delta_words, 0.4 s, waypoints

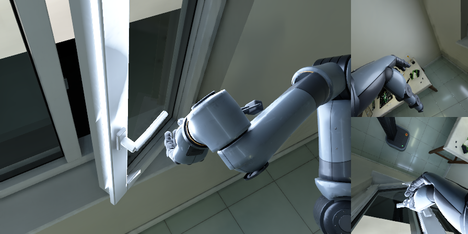R 92 606 370, -23 56 79, 6 82 -56, 8, tips 17 35 124, 25 59 125, 6 59 125, -14 60 121. L 159 469 -143, 0 100 0, 87 0 50, 96, tips 17 13 122, 29 -106 124, 6 -107 125, -18 -107 121. Camera 2085, 11 83 55, 99 -13 0

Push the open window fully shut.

R left 5 down 39 away 15 tipaway 11 ccw 13 tipright 4 open 1t500500500i500500500m500500500r500500500 L right 0
